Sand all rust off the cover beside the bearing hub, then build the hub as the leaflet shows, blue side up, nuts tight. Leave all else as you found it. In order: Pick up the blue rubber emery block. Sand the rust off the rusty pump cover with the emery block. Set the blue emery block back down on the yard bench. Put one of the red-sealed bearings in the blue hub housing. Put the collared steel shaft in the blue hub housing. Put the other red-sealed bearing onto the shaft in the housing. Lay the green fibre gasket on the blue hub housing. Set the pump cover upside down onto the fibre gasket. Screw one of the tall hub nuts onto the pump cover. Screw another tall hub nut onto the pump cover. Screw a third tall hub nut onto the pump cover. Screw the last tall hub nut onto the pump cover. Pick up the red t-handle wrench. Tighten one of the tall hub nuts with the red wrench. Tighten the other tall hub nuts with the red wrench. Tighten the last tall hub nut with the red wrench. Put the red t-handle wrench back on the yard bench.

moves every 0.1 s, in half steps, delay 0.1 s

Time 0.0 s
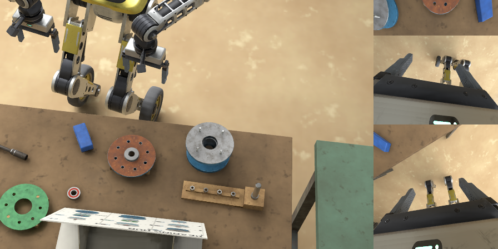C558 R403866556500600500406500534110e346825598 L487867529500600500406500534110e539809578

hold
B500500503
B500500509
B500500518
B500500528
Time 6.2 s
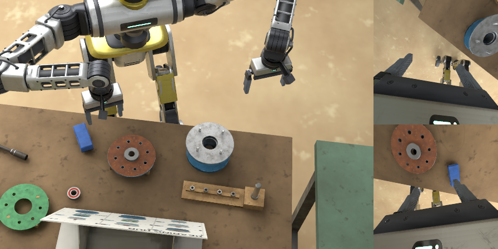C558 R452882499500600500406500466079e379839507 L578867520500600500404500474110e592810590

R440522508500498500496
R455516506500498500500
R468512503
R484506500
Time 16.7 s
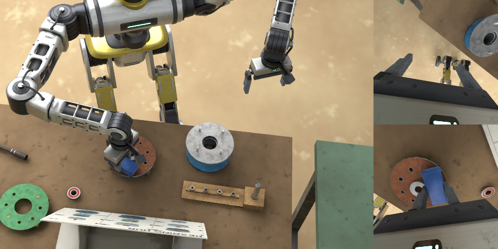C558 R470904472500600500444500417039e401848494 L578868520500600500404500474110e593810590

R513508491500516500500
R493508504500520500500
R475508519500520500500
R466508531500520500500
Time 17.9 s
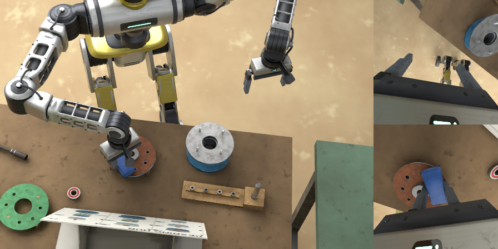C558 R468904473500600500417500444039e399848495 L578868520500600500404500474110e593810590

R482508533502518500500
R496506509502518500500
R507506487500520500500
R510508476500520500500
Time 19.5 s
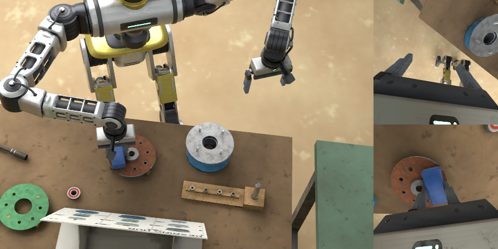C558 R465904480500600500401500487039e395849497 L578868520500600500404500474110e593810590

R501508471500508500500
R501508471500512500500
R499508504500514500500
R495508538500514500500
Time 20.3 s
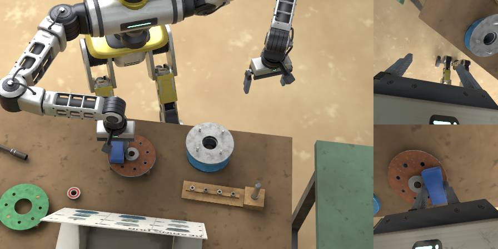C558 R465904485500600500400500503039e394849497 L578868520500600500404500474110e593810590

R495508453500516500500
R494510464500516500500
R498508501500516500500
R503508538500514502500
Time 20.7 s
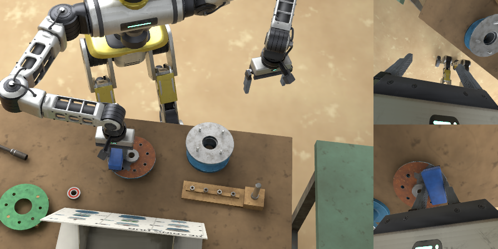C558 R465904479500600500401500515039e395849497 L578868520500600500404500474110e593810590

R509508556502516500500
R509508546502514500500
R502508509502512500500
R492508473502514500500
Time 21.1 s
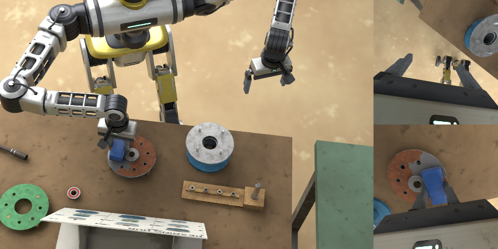C558 R467904487500600500403500524039e395849497 L578868520500600500404500474110e593810590

R484508455500516500500
R487508468500516500500
R499508504500514500500
R512508536500514500500
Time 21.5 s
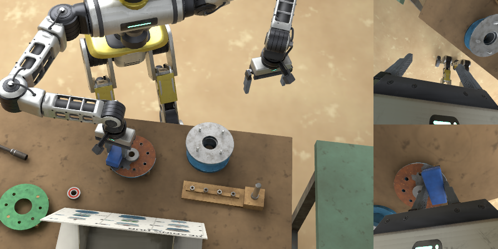C558 R465904482500600500406500535039e394849497 L578868520500600500404500474110e593810590

R520508554502514500500
R518508544502514500500
R502508507502514500500
R485508476502514500500
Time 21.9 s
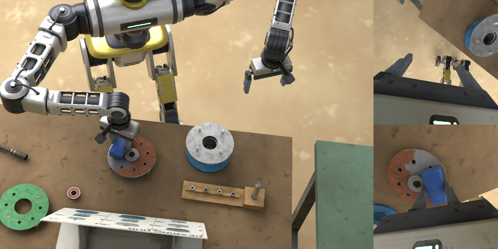C558 R468904489500600500410500543039e396850496 L578868520500600500404500474110e593810590

R475508459500516500500
R480508471502516500500
R501508504502516500500
R519508531500514500500
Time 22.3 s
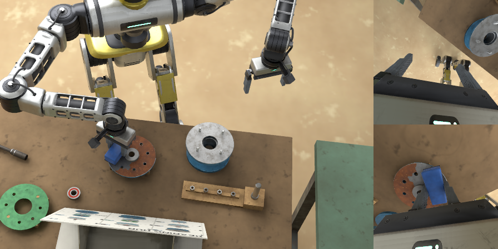C558 R466904484500600500416500554039e394850497 L578868520500600500404500474110e593810590

R531508549502514500500
R525508539502514500500
R502508507502514500500
R480508479502514500500
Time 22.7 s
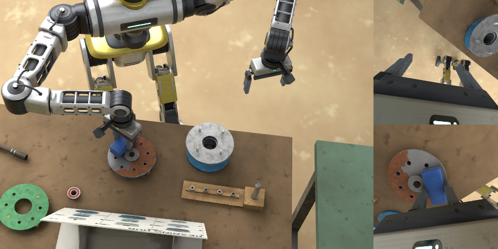C558 R470904490500600500422500562039e398850496 L578868520500600500404500474110e593810590

R467508465502516500500
R476508473502514500500
R501508502500514500500
R526508529500516500500
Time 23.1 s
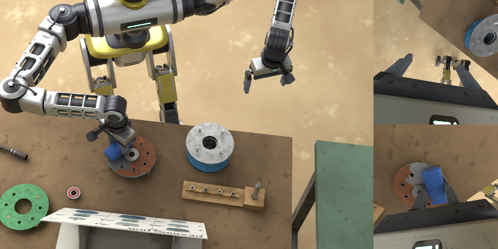C558 R466904486500600500428500569039e394850497 L578868520500600500404500474110e593810590

R541508541502514500500
R534508531502514500500
R503508505502514500500
R477508484502514500500
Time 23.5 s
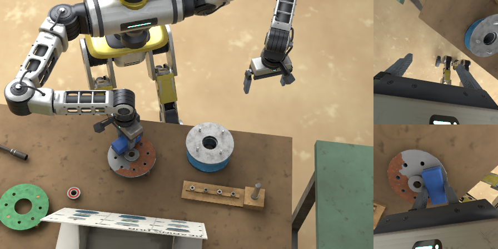C558 R472904491500600500436500577039e399850495 L578868520500600500404500474110e593810590

R463508475502516500500
R470508480502516500500
R501508502502514500500
R532508522502514500500
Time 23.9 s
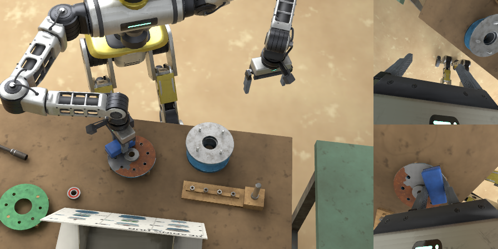C558 R467904488500600500444500583039e395850496 L578868520500600500404500474110e593810590

R548508530502514500500
R539508524502514500500
R505508505502514500500
R474508489502514500500
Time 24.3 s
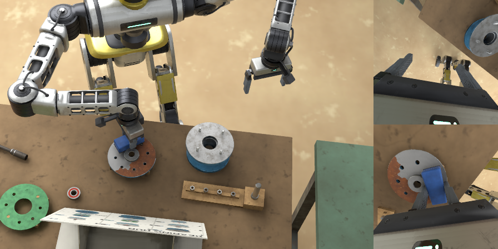C558 R474904492500600500454500589039e402851494 L578868520500600500404500474110e593810590

R457508481502516500500
R466508486502516500500
R501508502502514500500
R536508515502514500500
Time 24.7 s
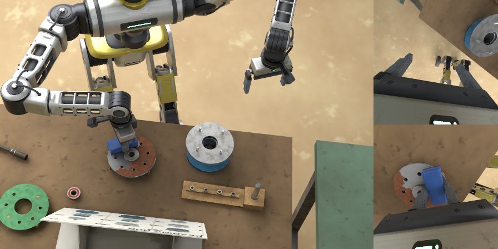C558 R470904490500600500463500593039e398851496 L578868520500600500404500474110e593810590

R553508521502514500500
R543508517502514500500
R505508503500514498500
R471508493500514498500
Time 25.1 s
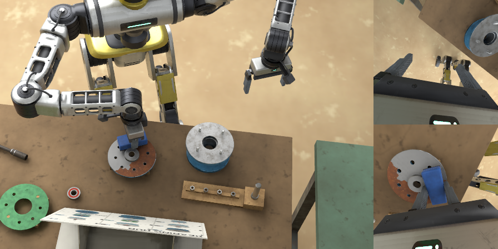C558 R477904492500600500472500596039e405851493 L578868520500600500404500474110e593810590

R453508489502514500500
R465508493502514500500
R504508501502514500500
R537508507502514500500
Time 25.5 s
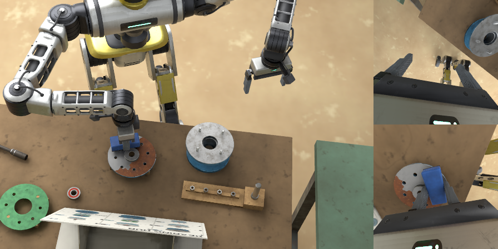C558 R471904491501600500482500598039e399851495 L578868520500600500404500474110e593810590

R555508509500514500500
R544508507500514498500
R506508501502514499500
R471508499502514499500
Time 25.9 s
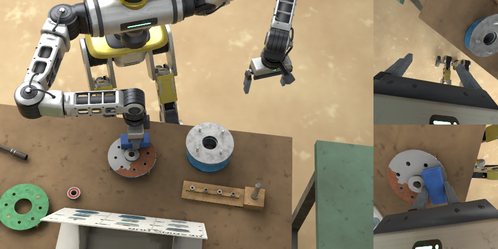C558 R479904492500600500493500600039e407851493 L578868520500600500404500474110e593810590

R453508499502516500500
R465508502502516500500
R504508501502516500500
R537508499502514500500
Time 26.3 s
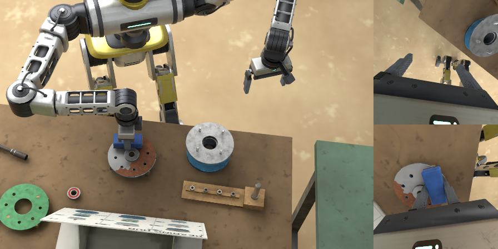C558 R473904492500600500503500600039e401851494 L578868520500600500404500474110e593810590

R556508497500514500500
R546508497500514498500
R506508499502514499500
R479508503500512498500
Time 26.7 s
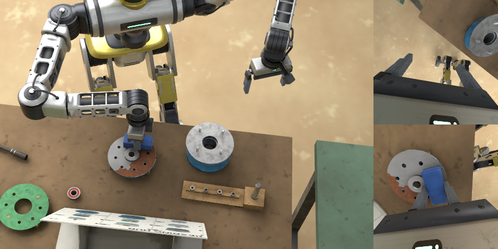C558 R481904491501600500515500599039e409852492 L578868520500600500404500474110e593810590

R477508503
R489508502502502500500
hold
R496508501
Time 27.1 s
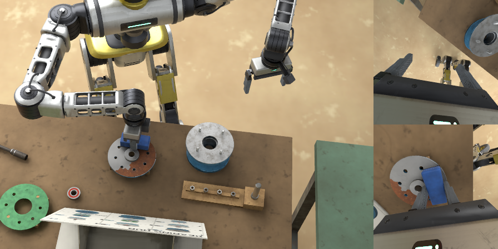C558 R479904492500600500518500598039e407852493 L578868520500600500404500474110e593810590

R487508501500502500500
R470506505502506500500
R472506504502508499500
R505506497500510500500
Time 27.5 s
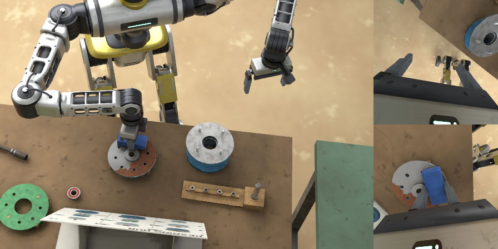C558 R475904492501600500521500598039e403852494 L578868520500600500404500474110e593810590

R537506493500510500500
R553506486500510498500
R542506490500510498500
R504506499500510498500
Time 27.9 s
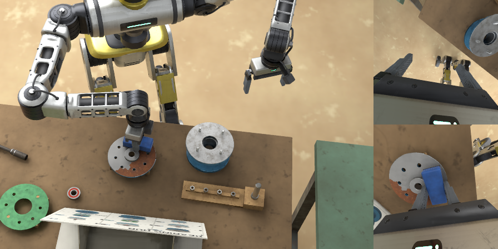C558 R482904490500600500527500596039e409852492 L578868520500600500404500474110e593810590

R471506509500508498500
R453506515502510500500
R464506512502510500500
R502506499500510500500
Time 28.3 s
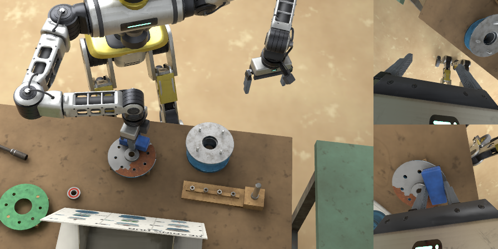C558 R477904492501600500534500594039e406852493 L578868520500600500404500474110e593810590

R536506486500510500500
R553506478500510498500
R539506483500508498500
R502506499500508498500
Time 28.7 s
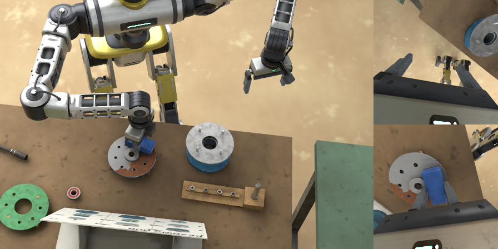C558 R484904489500600500541500591039e412852492 L578868520500600500404500474110e593810590

R472506512500510498500
R458506521502510500500
R469506517502510500500
R502506499500510500500
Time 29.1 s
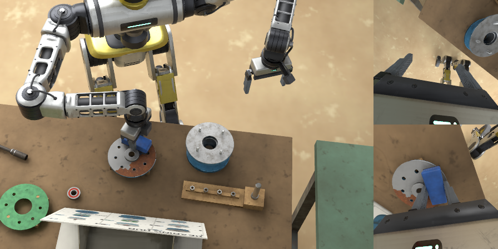C558 R479904492501600500547500588039e407852493 L578868520500600500404500474110e593810590

R533506481500510500500
R548506473500510498500
R536506478500508498500
R502506499500508498500
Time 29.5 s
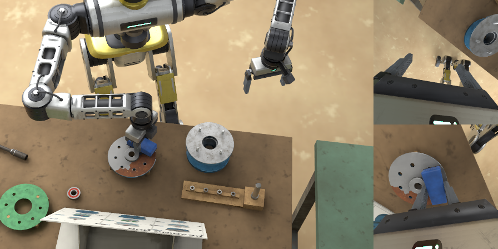C558 R486904488500600500553500585039e414852492 L578868520500600500404500474110e593810590

R473506516500510498500
R460506527502510500500
R471506520502510500500
R503506497500510500500
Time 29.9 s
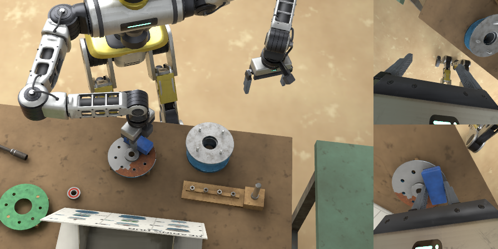C558 R481904491501600500558500581039e409852492 L578868520500600500404500474110e593810590

R530506477500510500500
R543506465500510498500
R533506473500510498500
R502506499500508500500
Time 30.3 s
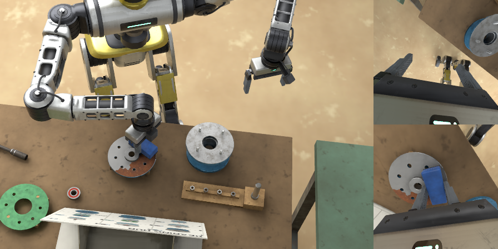C558 R487904487500600500565500576039e415852492 L578868520500600500404500474110e593810590

R477506519500508500500
R463506532500510498500
R473506524500510498500
R503506497502510500500
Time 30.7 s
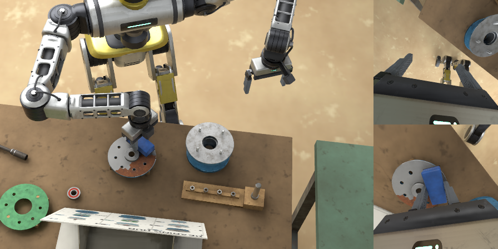C558 R482904491501600499569500572039e411853492 L578868520500600500404500474110e593810590

R527506474502510500500
R539506460500510498500
R528506468500508500500
R501506496500508500500
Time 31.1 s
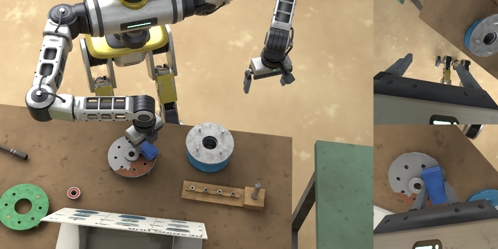C558 R487904486501600500574499567039e414853492 L578868520500600500404500474110e593810590

R478506521500510500500
R468506538500510498500
R477506527500510498500
R500506498502510500500
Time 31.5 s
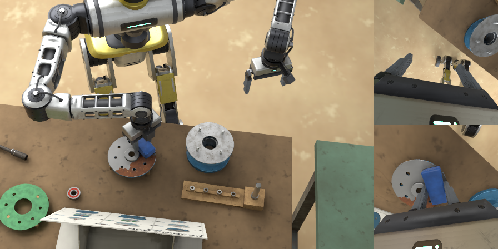C558 R483904490501600499579500561039e411853492 L578868520500600500404500474110e593810590

R524506471502510500500
R534506455500510500500
R523506464500508500500
R501506496500508498500
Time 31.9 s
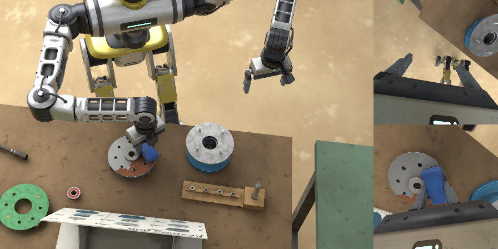C558 R488904484500600500583500556039e417853491 L578868520500600500404500474110e593810590

R482506524500510498500
R474506541500510500500
R480506530500510500500
R501506496502510500500
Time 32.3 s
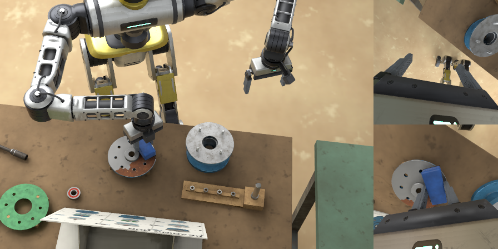C558 R485904489501600499586500551039e413853492 L578868520500600500404500474110e593810590

R518506467502510500500
R526506451500510498500
R518506461500510498500
R501506496500510500500
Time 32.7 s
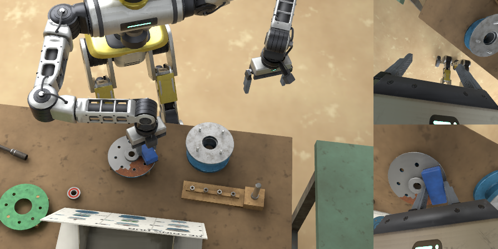C558 R488904483501600500590499544039e416853491 L578868520500600500404500474110e593810590

R485506527500508500500
R479506542500508500500
R486506534500510500500
R501506496500510500500
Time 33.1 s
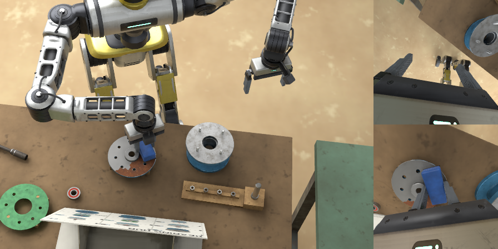C558 R486904488500600499593500537039e414853492 L578868520500600500404500474110e593810590

R513506464502510500500
R519506447500510498500
R514506460500510498500
R499506496500510500500
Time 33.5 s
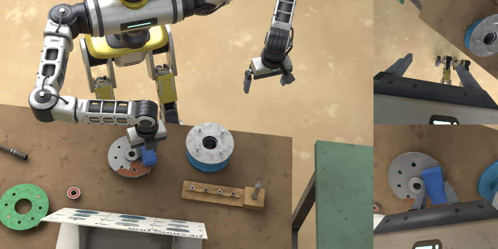C558 R488904480501600500595499530039e417853491 L578868520500600500404500474110e593810590

R489506528500510500500
R487506546500508500500
R490506535500508500500
R501506496500510500500
